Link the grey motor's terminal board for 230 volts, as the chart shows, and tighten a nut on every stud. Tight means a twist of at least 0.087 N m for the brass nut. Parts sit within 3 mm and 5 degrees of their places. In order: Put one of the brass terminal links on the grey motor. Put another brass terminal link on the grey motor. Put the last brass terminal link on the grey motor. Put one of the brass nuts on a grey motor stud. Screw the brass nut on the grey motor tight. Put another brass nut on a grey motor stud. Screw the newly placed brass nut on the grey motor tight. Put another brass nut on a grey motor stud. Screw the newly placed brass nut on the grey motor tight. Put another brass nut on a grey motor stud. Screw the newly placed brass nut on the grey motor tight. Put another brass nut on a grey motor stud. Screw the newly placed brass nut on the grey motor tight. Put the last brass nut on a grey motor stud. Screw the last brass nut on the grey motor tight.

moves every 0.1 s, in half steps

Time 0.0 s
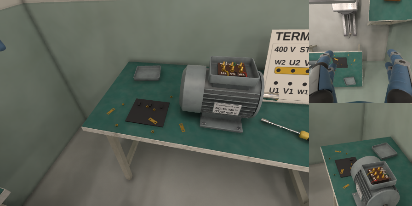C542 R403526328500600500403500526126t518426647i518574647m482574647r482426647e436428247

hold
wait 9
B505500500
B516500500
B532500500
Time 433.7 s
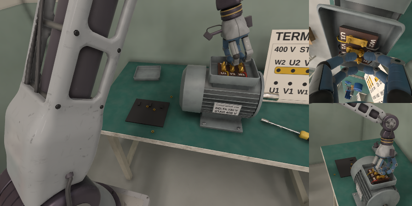C542 R567574379531593482496520598014t518485631i518515630m482514630r482486630e490485321

R496502512498408512500
R495502509494422515500
R497504505494448511500
R498508504498472504500
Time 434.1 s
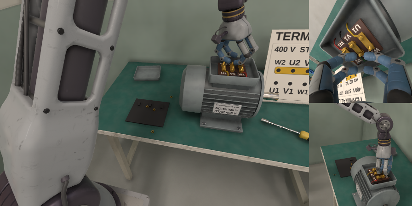C542 R567575381528596497443520580014t518485631i518515630m482514630r482486630e489482317

R499508502
hold
hold
hold
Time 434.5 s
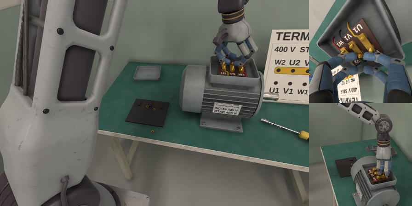C542 R567576381528596498439519577013t518485631i518515630m482514630r482486630e489482317

hold
Rt500505500i500497501m500498501r500503501
R500498500t500506500i500495501m500496501r500504501
Rt500506499i500495500m500495500r500505500
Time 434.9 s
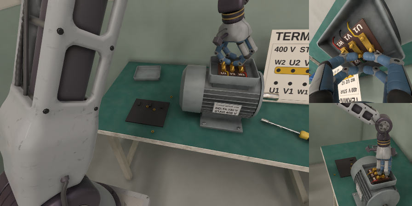C542 R567576381528596498439519577008t518489631i518513631m482513631r482488631e489482317

Rt500499500i500495500m500495500r500506500
R500500500m500495500r500506500
Ri500499500m500495500r500505500
Rt500503498i500496497m500497498r500503498
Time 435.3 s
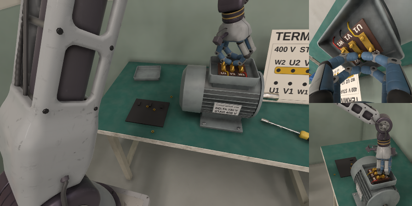C542 R566576381528596498439519577006t518488631i518510631m482507631r482494632e489482317

Rt500509494i500487491m500489491r500511491
Rt500509494i500486491m500489491r500512491
Rt500510495i500485491m500488493r500512492
Rt500510494i500484490m500488493r500512492
Ri500483490m500487493r500513492
Rt500511493i500482488m500487492
Ri500481488m500486491r500514491
Ri500480487m500485490r500515490
Rt500512492i500480486r500516489
Ri500479486m500484490
Rt500513491i500478485m500483489r500517488
hold
R503500499500502500500t501514490i500477484m500482487r500518487
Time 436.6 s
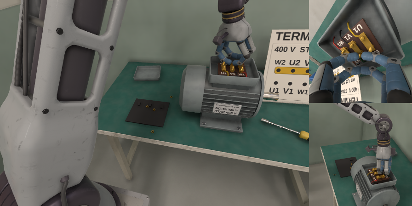C542 R566576381528596498440519577005t518490631i518510631m482506629r482495629e489482317

R503500499500506500500
R504500497500514500500t500515489i500476482m500481486r500520485
R504500497500520500500
R504500497501522498500t500516488i500475481m500480485
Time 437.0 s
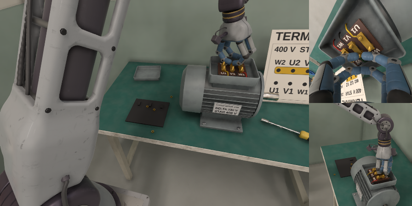C542 R567576381527596495448519583005t518490631i518510631m482506629r482495629e490483318

R504500497502524496500
R504500497503522495500
R502500496503518495500
R502500496502512496500
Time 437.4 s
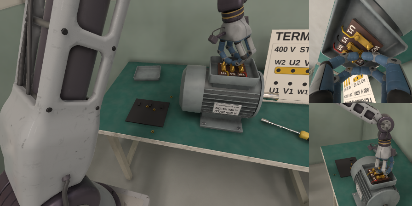C542 R567575380530595493461519590004t519490631i518510631m482506629r482495629e490483319

R501500498501506498500
hold
hold
hold
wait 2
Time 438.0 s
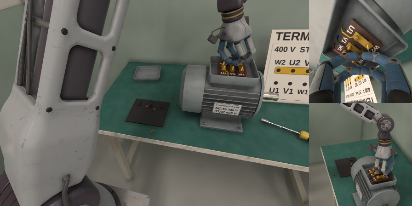C542 R567575380530595492463519591004t519490631i518510631m482506629r482495629e490483319

hold
hold
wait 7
R501500498501506498500
R502500496503514495500
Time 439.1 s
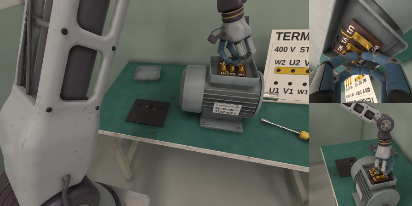C542 R567575380530595492464519592004t519490631i518510631m482506629r482495629e490483319

R502502496504520493500
R502502496502524492500
R502502496501526494500
R503502495502528496500
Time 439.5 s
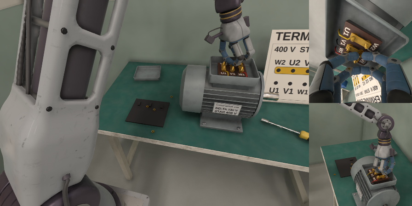C542 R568575380533594489481519596005t519490631i518510631m482506629r482495629e489483319

R503502495501528498500i501475482
R503502495500528500500
R502504496500524500500
R502504496500518500500
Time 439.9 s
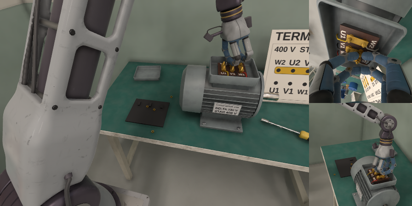C542 R568575379531594483499518598005t519489631i518510631m482506629r482495629e491485321

R501504498500510500500
R501504498i501475482
Ri501475482
Ri501475482
Ri501475482
Ri501475482
Ri502475482
Ri502475482
Ri502475483
Ri502475483
Ri502475483
Ri502475483
Ri502475483
Rt499517487i502475483
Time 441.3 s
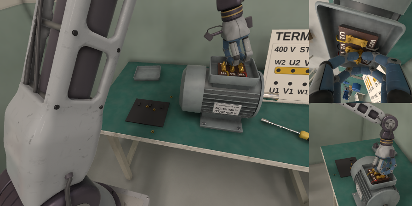C542 R568575379530594482503518598005t519489631i518510631m482506629r482495629e491486322

Ri502475483
R501504498i502475483
Ri502475483
Ri502475483
Ri502475483
Ri502475483
Ri502475483
Ri502475483
Ri502475483
Ri502476483
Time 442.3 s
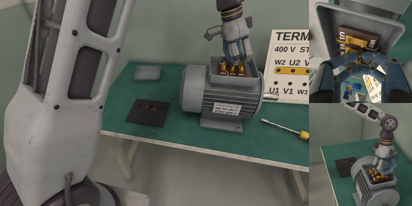C542 R568575379530594482504518598005t517489631i518510631m482506629r482495629e491486322

R501504498498504499500i502476483
R502504496500510500500i502476483
R502504496500514500500i501476483
R502504496500514500500t501517486i501476483
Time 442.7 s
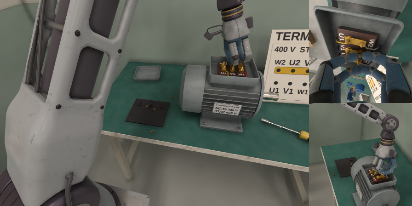C542 R568575378528594480511518598005t517489632i518510631m482506629r482495629e492486323

R502504496498510499500i501476483
Ri501476483
Ri501476484
R501504498500500500500
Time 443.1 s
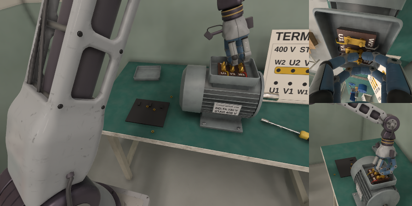C542 R568575378528594478514518597005t517489632i518510631m482506629r482495629e492487323

hold
hold
R502504496500506500500
R502504496498512499500
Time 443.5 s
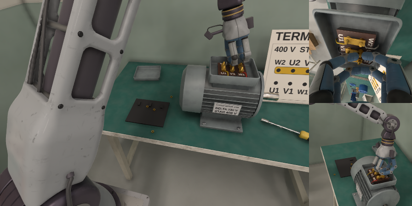C542 R568575378527594478517518597005t517489632i518510631m482506629r482495629e492487323

R502504496498518499500
R500504496497522501500
R501504494497524501500
R501506494497524501500
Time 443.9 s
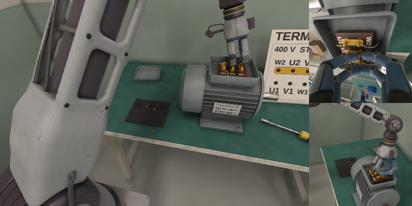C542 R568575377523593473531519593005t517489632i518510631m482506629r482495629e494489325

R500506496498522499500
R500506496500516500500
R500506496499510502500
hold
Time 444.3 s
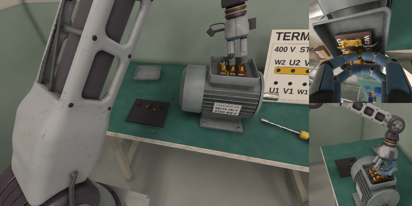C542 R568575377519593470540520589005t517489632i518510631m482506629r482495629e496491327

hold
hold
hold
hold
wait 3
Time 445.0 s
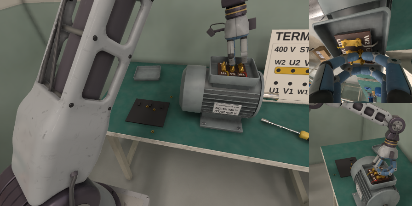C542 R568575377519593470541520589005t517489632i518510631m482506629r482495629e496491327

hold
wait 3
Rt501518484i500476485
hold
R500500500500500500500
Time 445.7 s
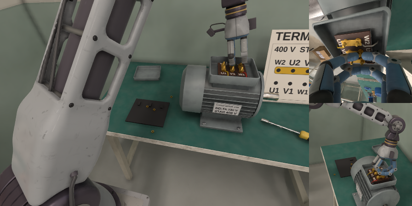C542 R568575377519593470541520589005t518489632i518510631m482506629r482495629e496491327

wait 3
Rt500513489i500483490m500485490r500515490
Rt500504497i500494498m500495498r500505498
Rt500499500i500500501m500499500r500501500
Ri500501500m500501500r500499500
Rt500499500
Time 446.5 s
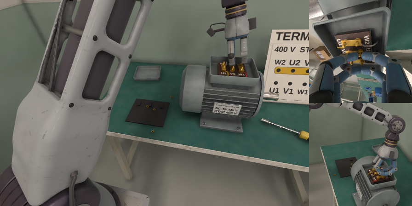C542 R568575377519593470541520589006t518488632i518511631m482507630r482494630e496491327

Rt500498500i500502500m500501499r500499499
Rt500496500i500504500m500502499r500498499
Rt500496500i500506500m500503500r500497500
Ri500506500m500503500r500497500
Rt500500499i500502500m500503501r500496501
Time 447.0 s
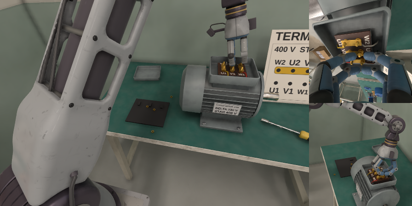C542 R568575377519593470541520589016t518484632i518516631m482510629r482491630e496491327

Rt501501499i500498500m500503501r500496501
Rt501502499
R501498498
R499492497498500499500
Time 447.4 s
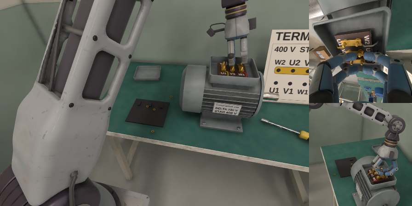C542 R568575377519593470541520589012t519486631i518514631m482513630r482487630e496491327

R498488499r500499500
R499486502
R500486500
hold
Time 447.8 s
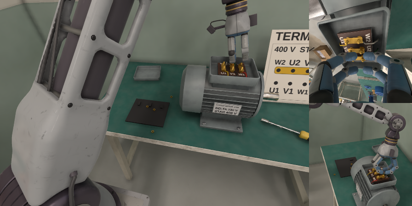C542 R567572376520593469541521589012t519486631i518514631m482513630r482487630e495490326

hold
hold
hold
R500490500502502501500t500498499i500502499m500503500r500498500
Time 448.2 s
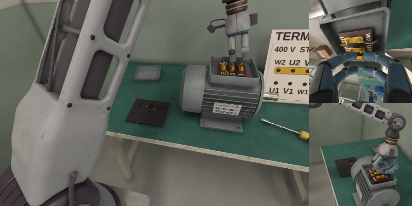C542 R567572376520593470541521589012t519486631i518514631m482513630r482487630e495490326

R497480501502506501500t500498499r500497500
R491468500502510501500t500498500
R479466500504514502500i500501500r500499500
R460468499505516503500
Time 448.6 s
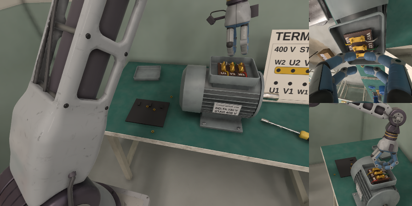C542 R564565376516594470548519586016t519484631i518516630m482516630r482484631e494489325

R441478500505520503500
R423492500505524503500
R414502499505528503500
R411504497507528504500
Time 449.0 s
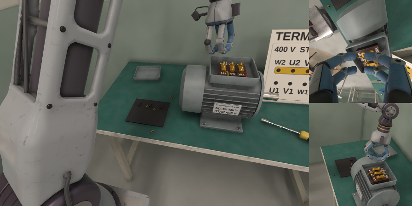C542 R547564376509596472562516576016t519484631i518516630m482516630r482484631e487483321

R412504494507528504500
R412502496507528504500
R411504497508528502500
R408504498508528502500
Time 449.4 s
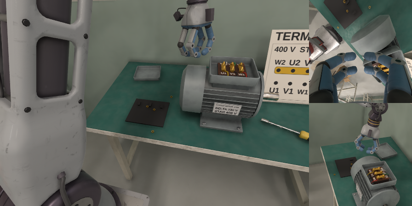C542 R528565376503597476577513563016t519484631i518516630m482516630r482484631e478477315

R411508497508528502500
R415518498508528502500
R418530497508530502500
R428546498507530499500
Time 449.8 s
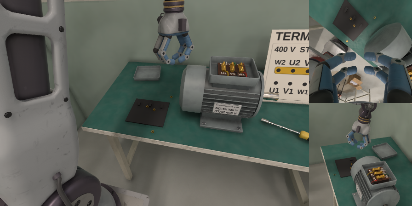C542 R509570375498598482589510545016t519484631i518516630m482516630r482484631e470473310

R440558497507528499500
R451570499509528500500
R458576498509528500500
R461580502507528499500
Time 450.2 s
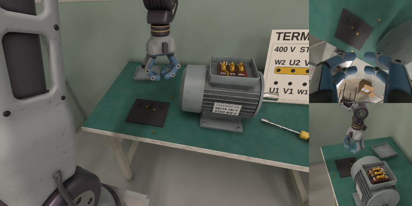C542 R499585375496599488596507526016t519484631i518516630m482516630r482484631e467473310

R464582503508528498500
R469586504508528498500
R472590501508528498500
R478592502506528497500
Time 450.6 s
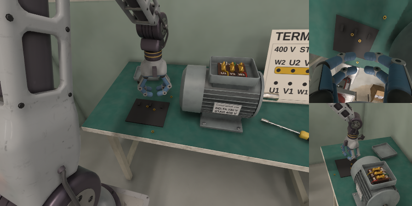C542 R492604376496600494600504505016t519484631i518516630m482516630r482484631e468475316

R482590504507528495500
R486582504507524495500
R492572502506520497500
R497558501504518497500
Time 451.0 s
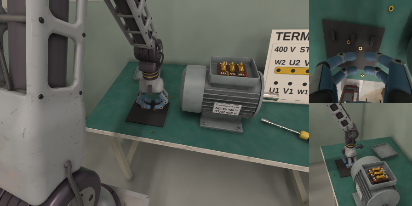C542 R490621377498600498599502488016t519484631i518516630m482516630r482484631e471481326

R497546501504516497500
R496534500504512497500
R496526498501508498500
R498512499
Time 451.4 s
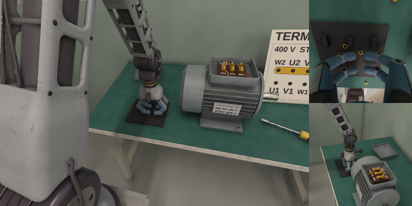C542 R489628377500600500598500480016t519484631i518516630m482516630r482484631e472484331

hold
hold
hold
R502506501
R503512499
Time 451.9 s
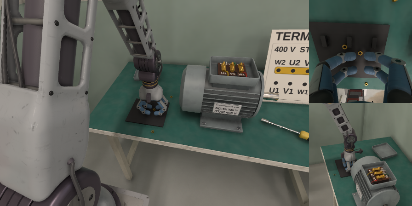C542 R489629377500600500598500480016t519484631i518516630m482516630r482484631e472485332

R503514499
R501510498
R500506500
hold
